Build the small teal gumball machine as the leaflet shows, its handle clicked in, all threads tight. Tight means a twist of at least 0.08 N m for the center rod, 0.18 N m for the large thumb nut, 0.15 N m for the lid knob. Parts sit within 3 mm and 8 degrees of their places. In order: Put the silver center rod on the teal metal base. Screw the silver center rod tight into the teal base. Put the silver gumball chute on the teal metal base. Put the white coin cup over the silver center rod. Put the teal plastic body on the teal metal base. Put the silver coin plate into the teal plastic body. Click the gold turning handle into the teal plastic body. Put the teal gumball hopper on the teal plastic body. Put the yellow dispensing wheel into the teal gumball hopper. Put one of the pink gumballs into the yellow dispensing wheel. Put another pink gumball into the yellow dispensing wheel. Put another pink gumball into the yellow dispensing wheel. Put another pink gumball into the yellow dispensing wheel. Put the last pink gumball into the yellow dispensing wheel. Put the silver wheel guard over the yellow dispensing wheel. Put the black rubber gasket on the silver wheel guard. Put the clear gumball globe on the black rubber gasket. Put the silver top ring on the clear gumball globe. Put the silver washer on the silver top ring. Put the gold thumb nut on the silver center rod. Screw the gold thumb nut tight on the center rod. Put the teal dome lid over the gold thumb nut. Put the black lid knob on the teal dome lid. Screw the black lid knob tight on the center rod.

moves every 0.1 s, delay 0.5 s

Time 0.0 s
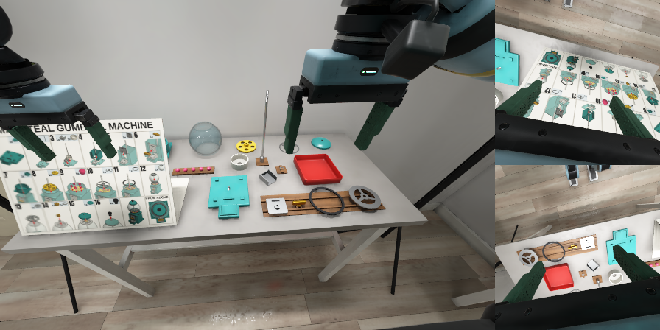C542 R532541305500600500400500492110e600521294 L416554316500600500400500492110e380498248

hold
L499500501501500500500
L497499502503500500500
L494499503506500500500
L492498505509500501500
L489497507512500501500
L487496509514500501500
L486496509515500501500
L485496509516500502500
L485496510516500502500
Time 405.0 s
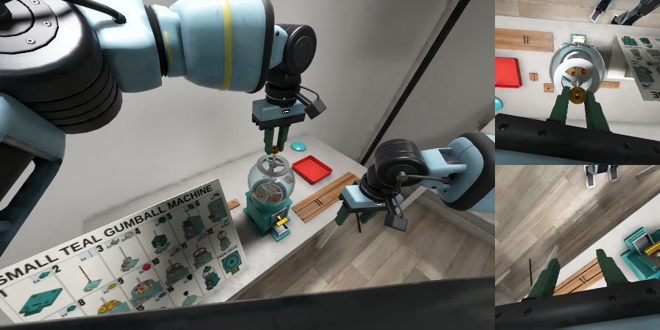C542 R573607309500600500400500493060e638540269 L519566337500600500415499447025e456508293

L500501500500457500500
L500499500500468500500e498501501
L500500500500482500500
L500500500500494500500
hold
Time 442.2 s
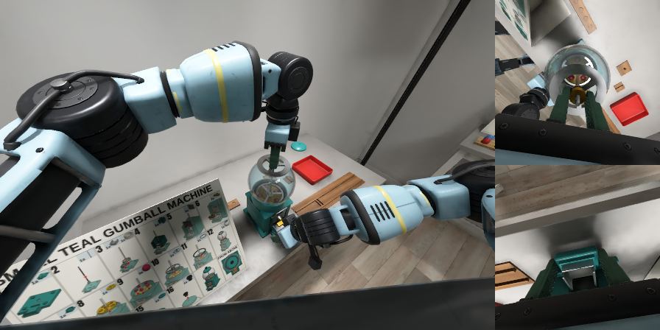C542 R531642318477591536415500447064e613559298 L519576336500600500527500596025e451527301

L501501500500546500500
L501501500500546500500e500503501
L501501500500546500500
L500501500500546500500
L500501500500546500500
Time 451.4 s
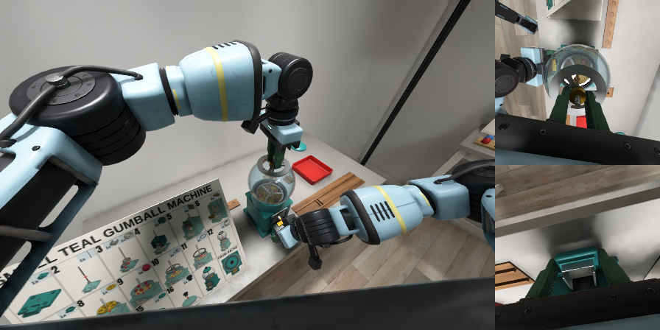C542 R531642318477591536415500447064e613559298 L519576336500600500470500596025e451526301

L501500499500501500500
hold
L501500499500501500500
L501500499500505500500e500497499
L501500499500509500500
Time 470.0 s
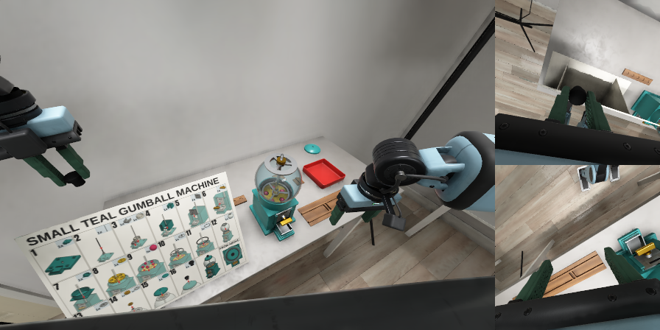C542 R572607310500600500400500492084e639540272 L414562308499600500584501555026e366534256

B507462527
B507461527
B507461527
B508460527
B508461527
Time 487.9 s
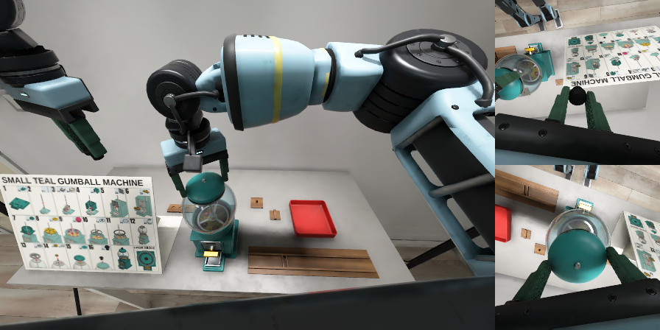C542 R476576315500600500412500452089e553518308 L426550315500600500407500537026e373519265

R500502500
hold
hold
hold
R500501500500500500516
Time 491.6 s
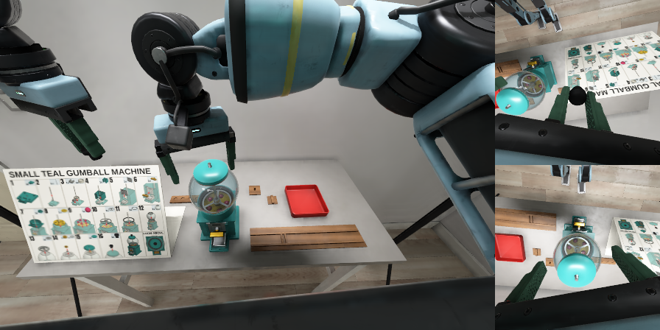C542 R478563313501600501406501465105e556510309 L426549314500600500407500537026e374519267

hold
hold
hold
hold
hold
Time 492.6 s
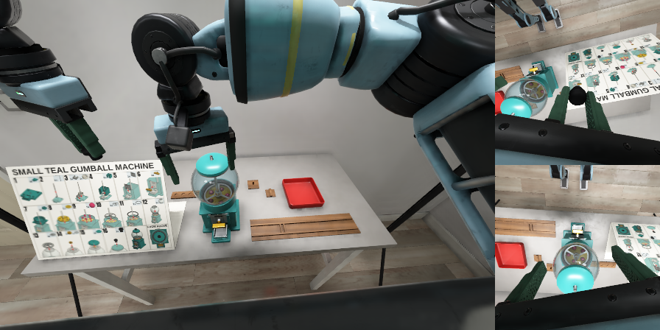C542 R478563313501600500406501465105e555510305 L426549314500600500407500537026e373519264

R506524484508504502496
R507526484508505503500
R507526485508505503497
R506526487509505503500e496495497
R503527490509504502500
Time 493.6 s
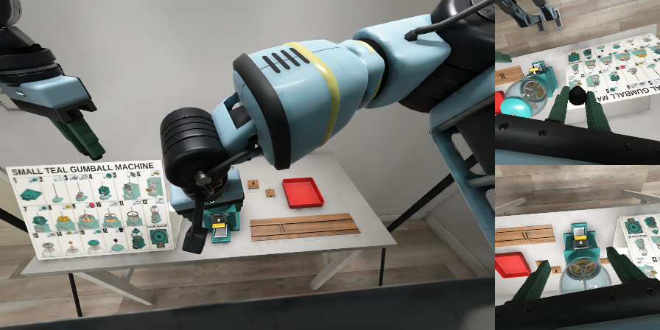C542 R483585301495596526402500478090e557508304 L426549314500600500407500537026e373519265

R497531501508504502500e474512499 L522502512500491500500
R498529501507504502500 L524502513501491500500
R498528502507503501503 L525502513501491500500
R497525504506502501500 L524502513500491500500e519492514
R497523504505501500495e488523503 L523502513500491500500
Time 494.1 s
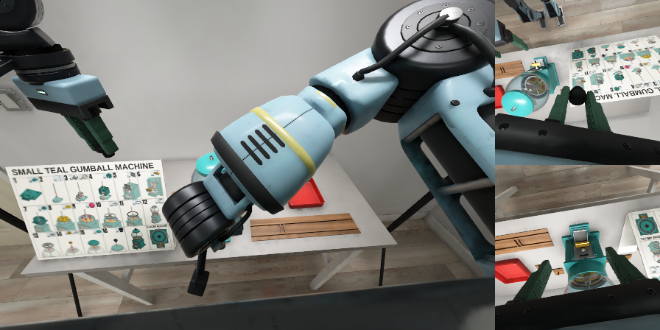C542 R482603300495591541401501487087e545513305 L433550318500600500404500528026e377518270

R497521505504501500500e495530507 L524502513500491500500
R497522506503501500500e499533509 L524504513500491500500
R496519508503500501500e501532508 L522503512501492499500
R496518508503500501500e502531507 L520503510501492499500
R497517508503500500500e503528505 L518505507500493500500
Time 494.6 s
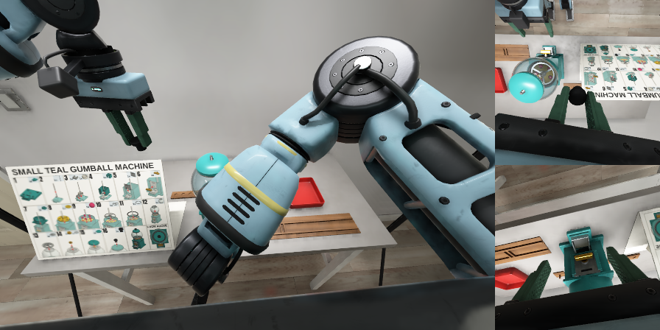C542 R481618302496585552400500492087e535523305 L446551325500600500401500511026e388514279

R498515507502500500500 L517505506500495500500
R499513507e503516502 L515506505500495500500
R499512506e505517503 L514507504500495500500
R500510507e506515503 L515507504500496500500
R500507506e505512502 L515506504500496500500
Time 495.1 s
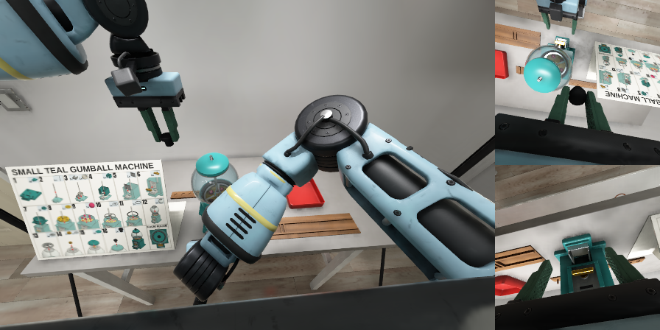C542 R479629306496582557400500493085e535540309 L459553331500600500400500494026e398513285

R500505503 L515507504500495500500
R500503502 L515506504501495500500
R500502501 L514506504501495500500
L514506504500496499500
L513506504500496499500
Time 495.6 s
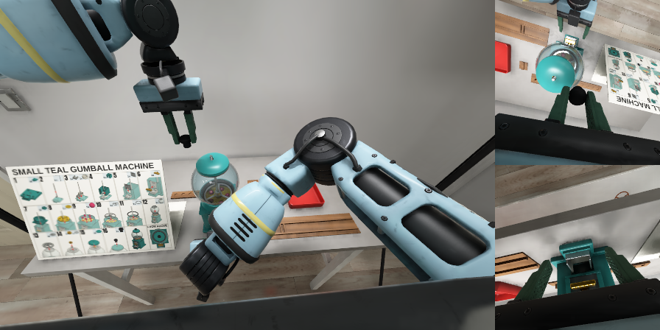C542 R479634309496582557400500493085e537548310 L466556333500600500401500487026e404513289

L511505502500497500500
L508503501500498500500
L505502501500498500500
L502501501
hold
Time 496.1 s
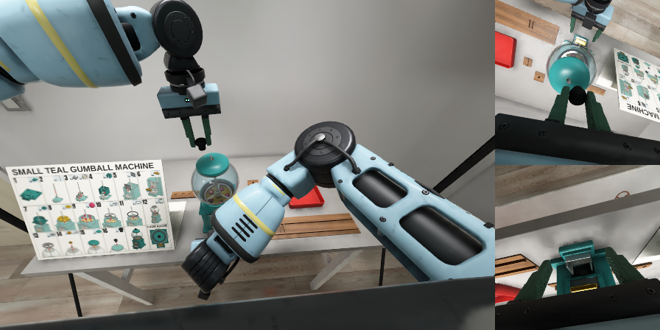C542 R479635309496582557400500493085e538548310 L474560335500600500402500478026e410514292

hold
R500501501500500500503 L500500500500483500500e501494497
R500502502 L500501500500465500500
R500504502500500500494 L500501500500459500500
R500506503500500500493 L500503501500459500500e502492497
R499506505 L501501501500459500500
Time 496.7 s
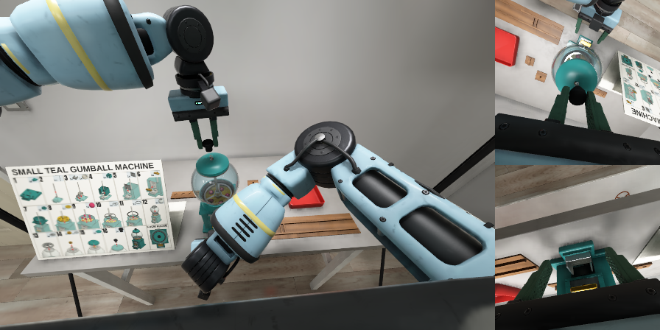C542 R479635309496582557400500493085e538548310 L477561336500600500403500475026e413514293

R500507506 L501501500500459500500
R500507506 L500501500500459500500
R500508506500500500497 L500502500500459500500e503491496
R500507505500500500507 L500501501500459500500
R500506504 L500501500500462500500
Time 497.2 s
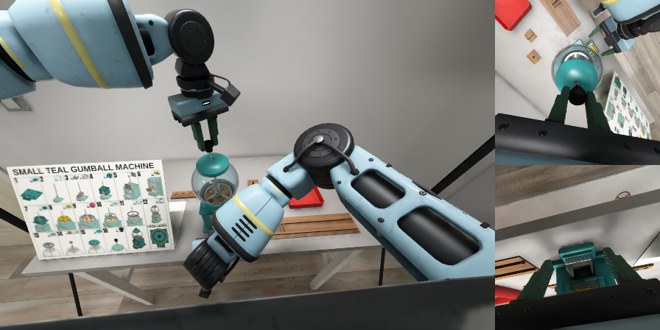C542 R478637311496582557400500493081e538550310 L477562336500600500438500422026e414510292

R500504503 L501500500501476500500
R499503501
L500500500500499500500
hold
hold
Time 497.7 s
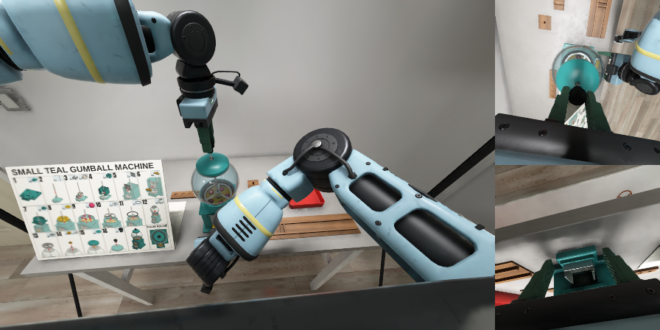C542 R478641314496582557400500493078e538552310 L477562336500600500517500401026e415506290

R500499501500500500473
hold
R500500500
hold
hold
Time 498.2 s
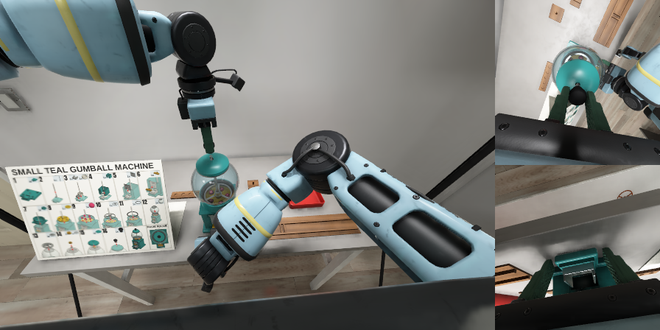C542 R478642314496582557400500493078e538553310 L477562336500600500525500403026e416505289

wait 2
L500501500
L500502500
L500502500
L500503500
L500503500
L499503500
L499503500
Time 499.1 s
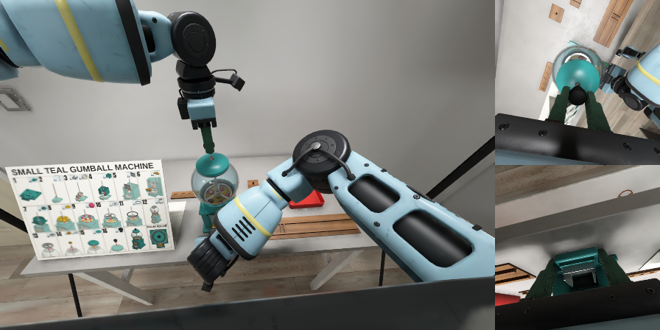C542 R478642314496582557400500493064e538553310 L477563336500600500524500403026e416505290

L500503500
L500502500
L500502499
hold
hold
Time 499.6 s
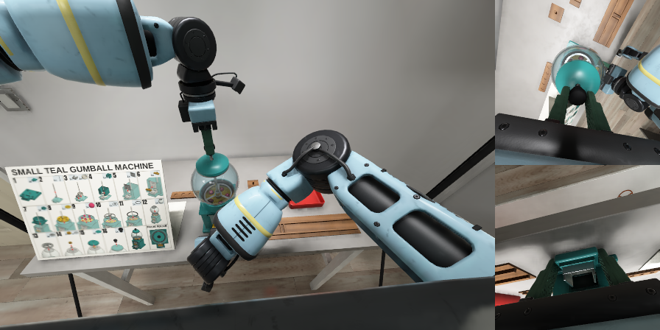C542 R478642314496582557400500493064e538553310 L477564336500600500524500403026e415506290

hold
L500500500
hold
L500501500
hold
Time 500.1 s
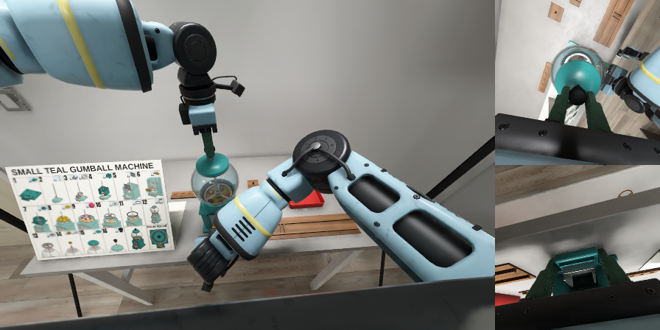C542 R478642314496582557400500493064e538553310 L477566336500600500524500403026e415506290

L500501499
L500502499
L499502500
L499502500
L500502500e501497499
hold
L500501500
hold
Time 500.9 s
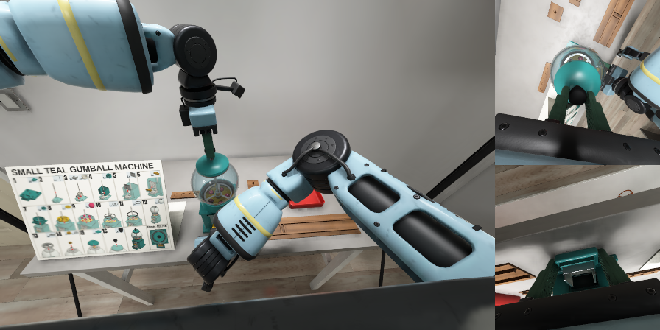C542 R478642314496582557400500493064e538553310 L477566336500600500524500403026e415507290

hold
L500499500
L500500499
hold
L500502500
L500502500
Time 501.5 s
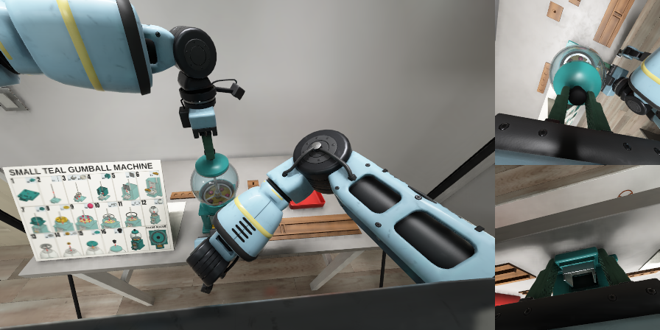C542 R478641314496582557400500493064e538552310 L477567335500600500524500403026e415506289

L499502500
hold
hold
hold
L500502500500509500500
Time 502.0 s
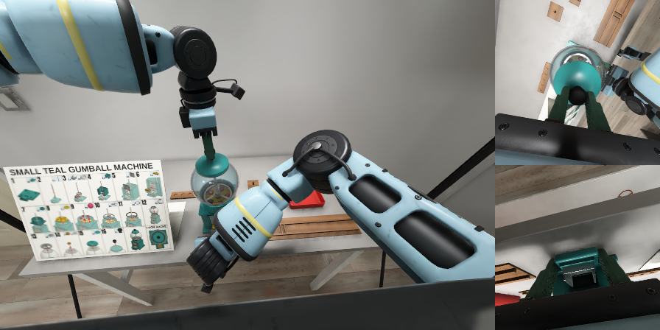C542 R478641314496582557400500493064e538552310 L477567335500600500524500403026e415506289

L500502500500520500500
L499502500500531500500
L499503500500540500500e498509503
L499503500500544501500
L500502500500545501500
L500502500499545500500
L500502500499545500500e497509504
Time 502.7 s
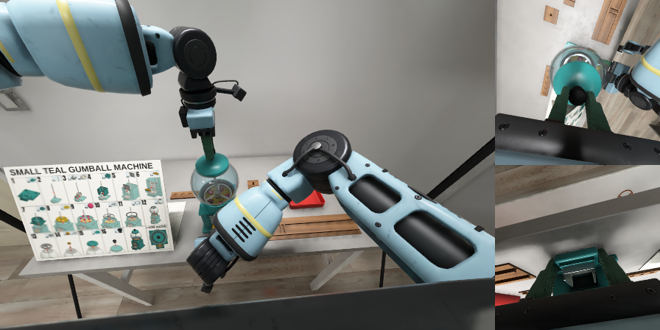C542 R478641314496582557400500493064e538552310 L477567335500600500497500400026e414508290

L500502500500545500500
L500502500500545500500
L500502500500545500500e499508503
L500502500500545500500
L500502500500545500500
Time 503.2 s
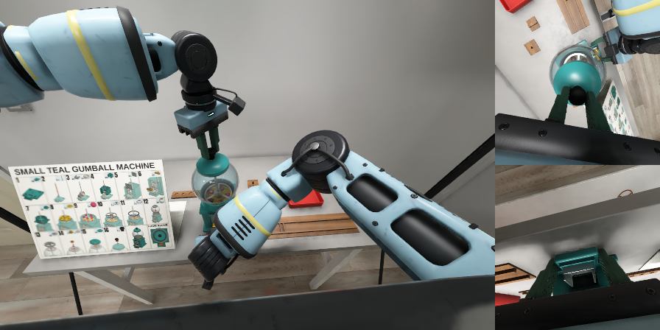C542 R478643315496582557400500493064e538553311 L477568337500600500430500429026e413514294

L500502500500545500500e499507503
L500502500500546500500
L500502500500545501500
L500502500500545501500e500507502
L500502500500545500500
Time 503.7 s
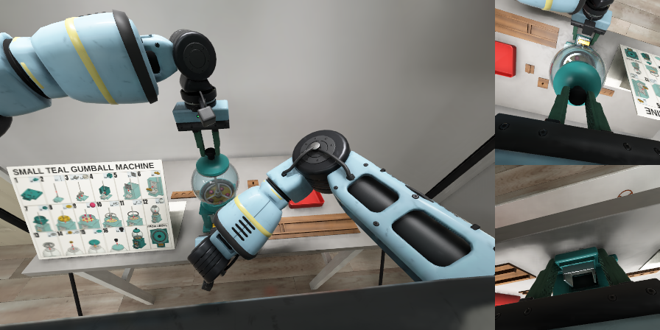C542 R478642315496582557400500493064e538553310 L477568336500600500400500506026e412519295

L500502500500545500500
L500502500500546500500e500506502
L500502500500545500500
L500502500500545500500
L500502500500545500500e500505502
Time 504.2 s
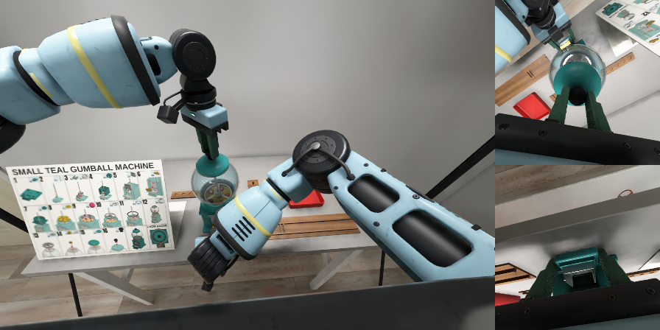C542 R478642315496582557400500493064e538553310 L477568336500600500438500579026e411522296

L500502500500544500500
L500502500500545500500
L500502500500546500500
L500502500500546500500e500504501
L500502500500545500500
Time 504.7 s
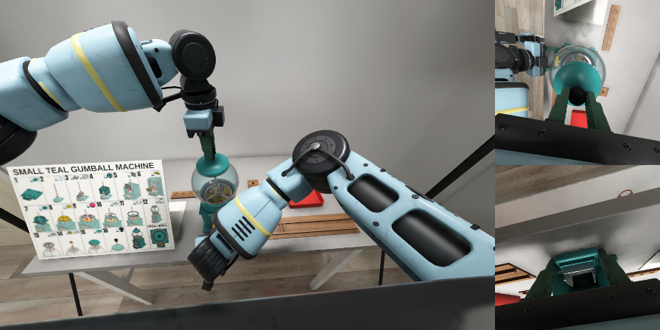C542 R478642315496582557400500493064e538553310 L477568336500600500518500598026e411525297

L500502500500545500500
L500502500500545500500
L500502500500546500500e500504501
L500502500500546500500
L500502500500545500500
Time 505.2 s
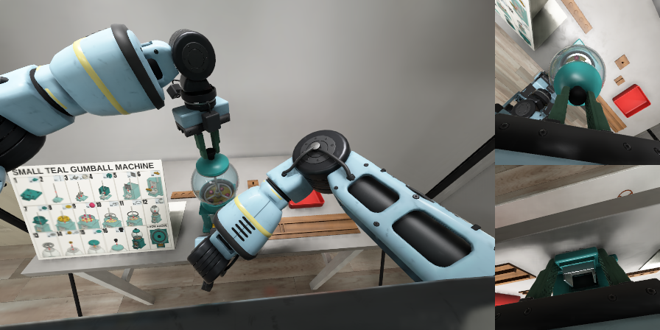C542 R478642315496582557400500493064e538553310 L477568336500600500586500552026e411528298

L500502500500543500500
L500502500500536500500e500502500
L500502500500526500500
L500502500500514500500
hold
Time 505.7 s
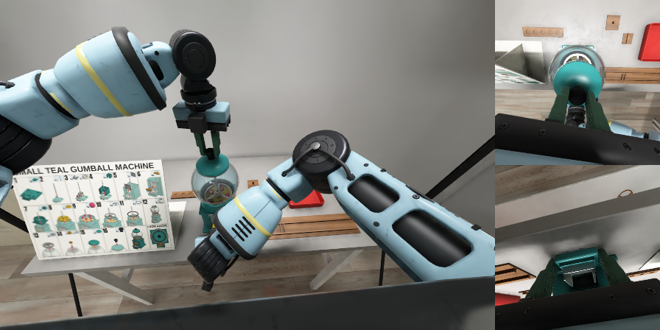C542 R478642315496582557400500493064e538553310 L477568336500600500595500470026e412531299

hold
L500502500500500500514
L500502500500500500512
hold
hold
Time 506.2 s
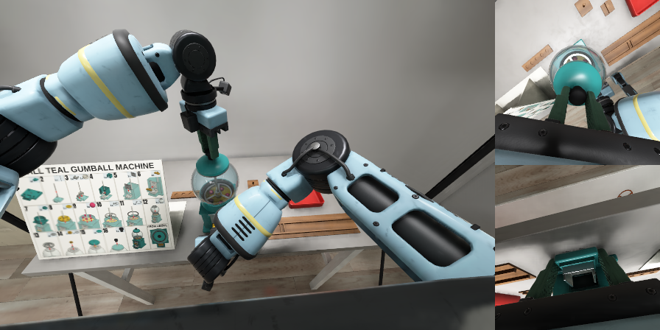C542 R478642315496582557400500493064e538553310 L477568337500600500570500429026e412532299

L500499500500496500500
L500499500500479500500
L500500500500460500500
L500500500500451500500e498494499
L499500500500450500500
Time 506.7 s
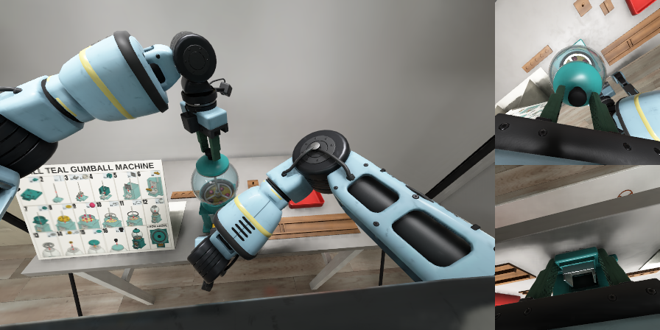C542 R478642315496582557400500493064e538553310 L477569336500600500570500428040e412532299

L499500499500450500500
L500499499500449500500e500494497
L500501500500449500500
L500500500500449500500
L500502500500450500500e500494499
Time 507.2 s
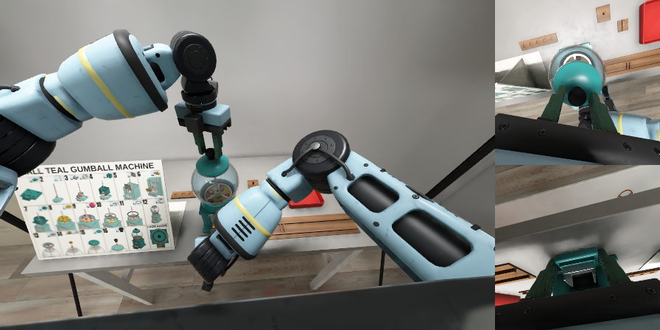C542 R478642314496582557400500493064e538553310 L477568336500600500598500481038e412530298

L500500501500450500500
L500499500500450500500
L500500500500449500500e500493498
L500500500500449500500
L500500499500449500500
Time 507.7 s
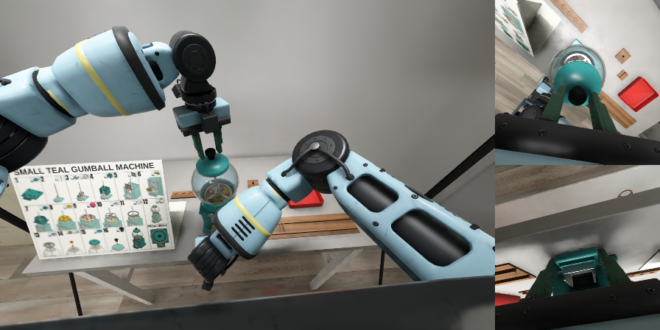C542 R478642315496582557400500493064e538553310 L477569337500600500565500576038e411527298

L500500499500450500500e500492498
L499500500500450500500
L500499500500450500500
L500499500500449500500e501491497
L500500500500449500500
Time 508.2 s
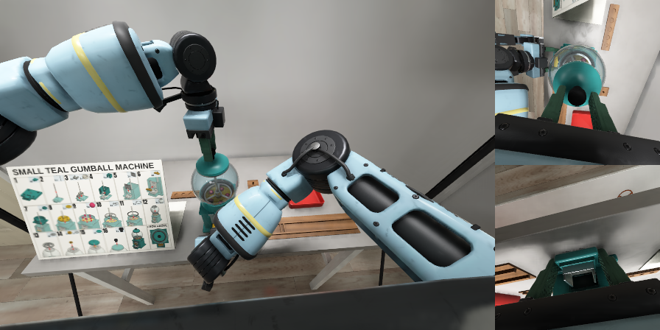C542 R478642315496582557400500493064e538553310 L477568336500600500485500599038e411524297

L500500500500449500500
L500500500500450500500e501491496
L500500500500449499500
L500500500500450500500
L499501500500450500500e502491497
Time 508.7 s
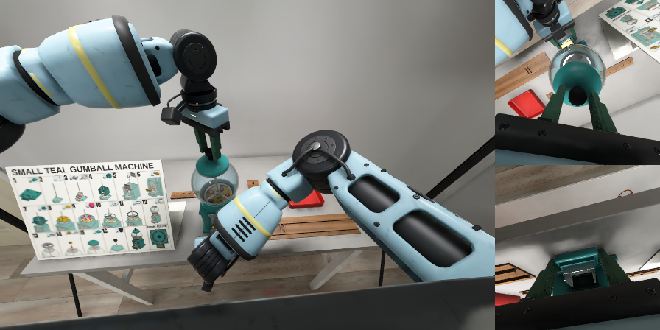C542 R478642314496582557400500493064e538553310 L477568336499600500410500544038e412519295

L500500501501450500500
L500499500500449500500
L500500499500450500500e503489496
L499500499500450500500
L500500500500449500500
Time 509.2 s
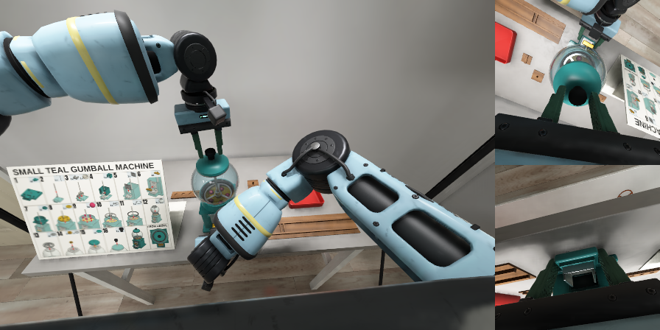C542 R478642315496582557400500493064e538553310 L477568336500600499412499452038e413515294

L500499500500453500500e504489495
L500500500501471500500
L500499500501490500500
hold
hold
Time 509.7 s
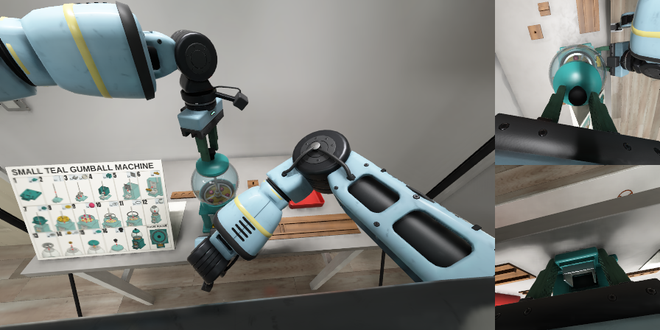C542 R478642314496582557400500493064e538553310 L477568336500600500489500401038e414509291

L500500500500501500476
hold
hold
hold
hold
